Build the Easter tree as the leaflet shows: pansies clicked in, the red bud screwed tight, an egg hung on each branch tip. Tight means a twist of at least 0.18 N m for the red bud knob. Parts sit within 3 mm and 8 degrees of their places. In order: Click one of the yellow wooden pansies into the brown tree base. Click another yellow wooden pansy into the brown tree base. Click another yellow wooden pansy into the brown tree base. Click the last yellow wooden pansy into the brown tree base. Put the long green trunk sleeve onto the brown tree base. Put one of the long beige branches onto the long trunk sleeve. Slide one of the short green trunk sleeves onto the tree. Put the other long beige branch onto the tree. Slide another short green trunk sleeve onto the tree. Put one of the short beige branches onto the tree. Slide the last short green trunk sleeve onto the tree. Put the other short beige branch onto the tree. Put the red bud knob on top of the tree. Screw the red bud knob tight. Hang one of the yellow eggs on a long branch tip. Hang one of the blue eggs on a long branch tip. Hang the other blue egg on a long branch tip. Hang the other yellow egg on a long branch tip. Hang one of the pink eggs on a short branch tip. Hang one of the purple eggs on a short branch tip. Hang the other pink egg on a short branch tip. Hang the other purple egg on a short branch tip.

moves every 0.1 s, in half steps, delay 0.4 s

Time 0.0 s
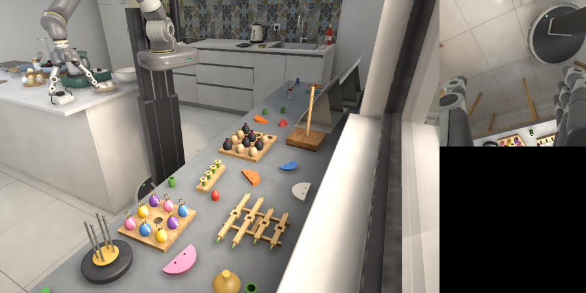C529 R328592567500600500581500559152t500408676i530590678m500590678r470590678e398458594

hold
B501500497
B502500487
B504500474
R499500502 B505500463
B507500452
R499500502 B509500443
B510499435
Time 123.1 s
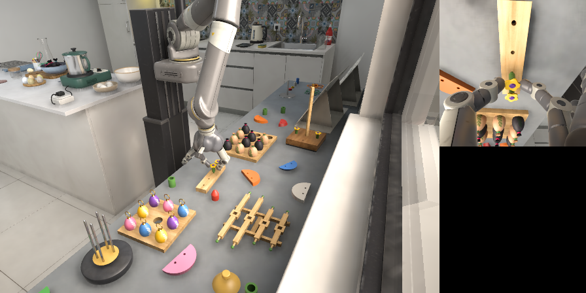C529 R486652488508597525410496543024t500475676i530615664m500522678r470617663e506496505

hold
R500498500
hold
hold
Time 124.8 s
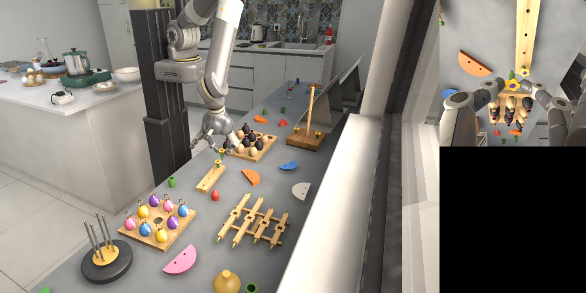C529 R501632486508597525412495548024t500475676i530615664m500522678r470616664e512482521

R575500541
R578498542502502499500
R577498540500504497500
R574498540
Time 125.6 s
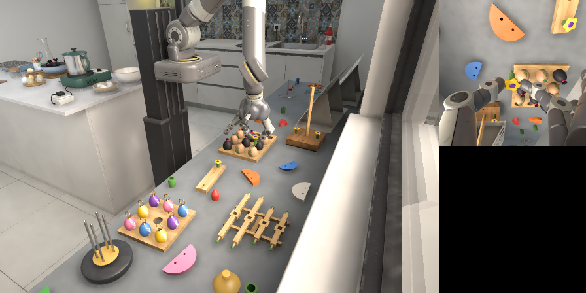C529 R533628500509597525415494553024t500475676i530615664m500522678r470616664e522478538

R574502543502502499500
R575502541502504499500
R574500543499504498500
R571500542499504498500
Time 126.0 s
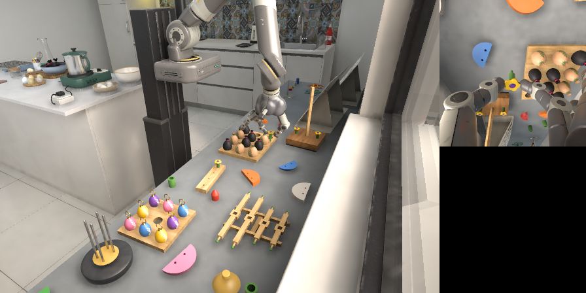C529 R550628510509597524416494554024t500475676i530615664m500522678r470616664e527479546

R569502543
R563508545500502500500
R557514547
R550520550
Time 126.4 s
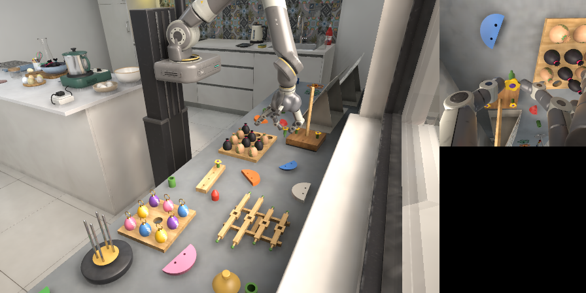C529 R566628519510597524418494556024t500475676i530615664m500522678r470616664e531482553

R541526552
R534528547
R531526542
R526522538
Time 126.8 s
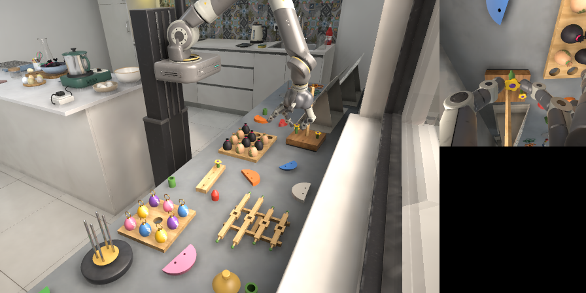C529 R580631529510597524418494558024t500475676i530615664m500522678r470616664e536486560

R524518532
R519520523
R515522517
R507522510
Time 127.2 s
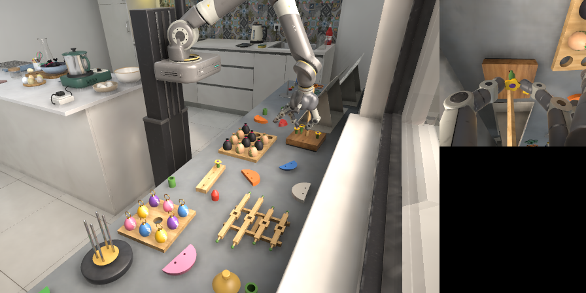C529 R588637540510597524418494558024t500475676i530615664m500522678r470616664e540490564

R501520504
R500514500
R502508499
R500504500
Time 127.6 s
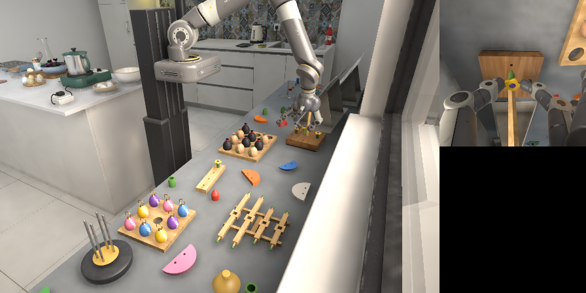C529 R592641544510597524418494558024t500475676i530615664m500522678r470616664e543494566

hold
hold
hold
R499502498
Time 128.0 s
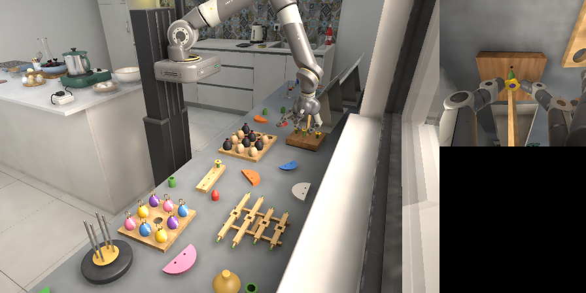C529 R592644544510596524418494558024t500475676i530615664m500522678r470616664e543496565

R498506497
R499506498
R500506500
R500506500
R500506500
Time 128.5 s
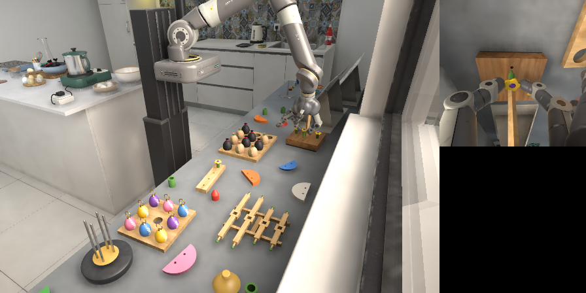C529 R592645544510597524418494558024t500475676i530615664m500522678r470616664e543496565

R500504500
hold
hold
R498500501
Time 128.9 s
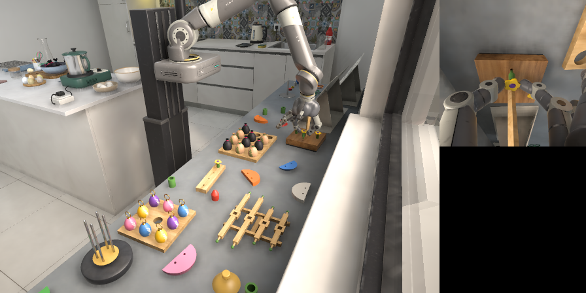C529 R592646544510597524418494558024t500475676i530615664m500522678r470616664e544497565

hold
R498500501
hold
hold
R500500500
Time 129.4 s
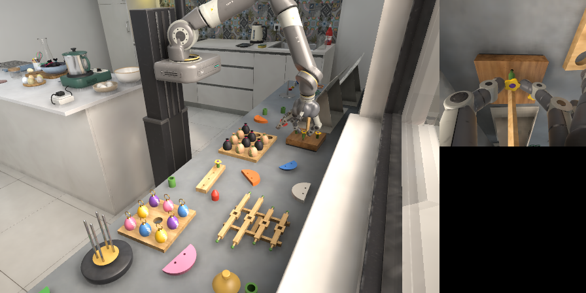C529 R591646544510597524418494558024t500475676i530615664m500522678r470616664e544497565

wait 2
R500502500
R500504500
R500506500
hold
R500504500
hold
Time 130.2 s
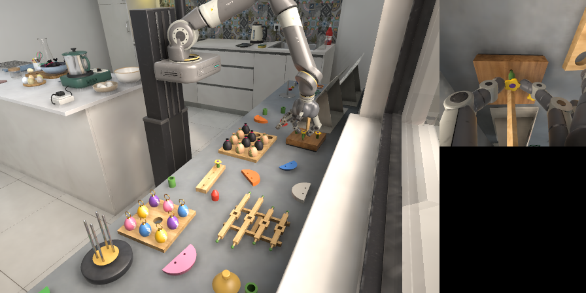C529 R591647544510597524418494558024t500475676i530615664m500522678r470616664e544498565

hold
hold
R499502498
R499506498
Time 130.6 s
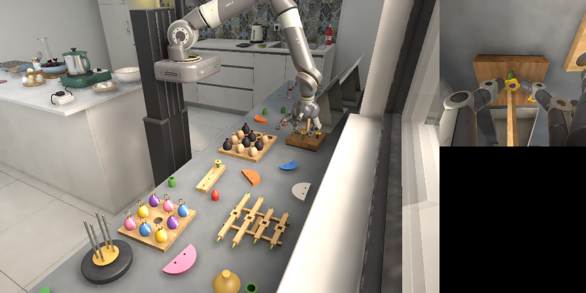C529 R591648544510597524418494558024t500475676i530615664m500522678r470616664e544498564

R500506500
R500504503
R498504501
R500504500
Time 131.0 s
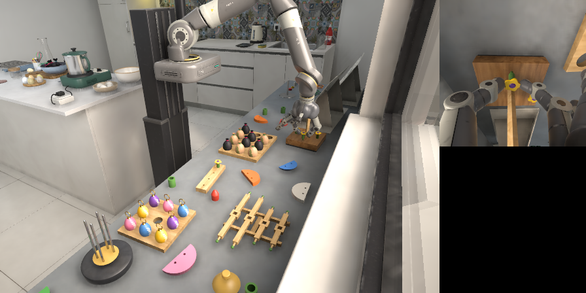C529 R591649544510597524418494558024t500475676i530615664m500522678r470616664e545499564

hold
R500500500
hold
hold
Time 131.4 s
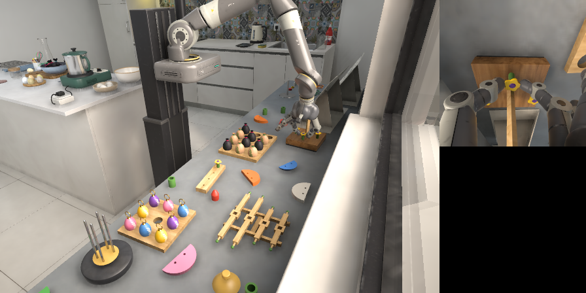C529 R591650544510597524418494558024t500475676i530615664m500522678r470616664e545500564

Rt500501500m500498499
Rm500499500
Rt500499500m500501500
Rt500498500m500502500
Rt500496500m500504500
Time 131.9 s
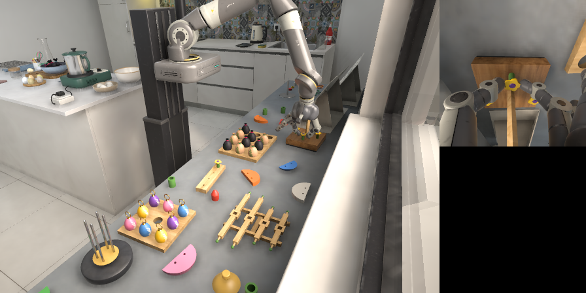C529 R591650544510597524418494558024t500475676i530615664m500522678r470616664e545500564

hold
Rt500498500i500503498m500503500r500503498
Ri500506495m500502500r500506496
Ri500507494r500507495
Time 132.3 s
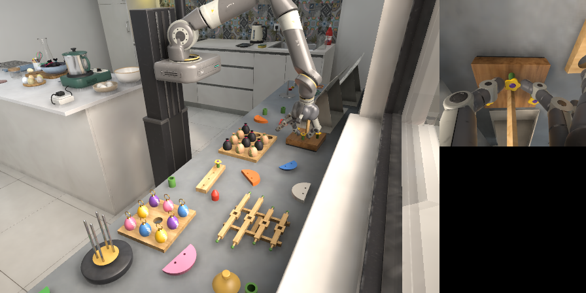C529 R591650544510597524418494558027t500473676i530615664m500524678r470616664e545500564

Ri500506495r500505496
Rr500503497
hold
Ri500501499
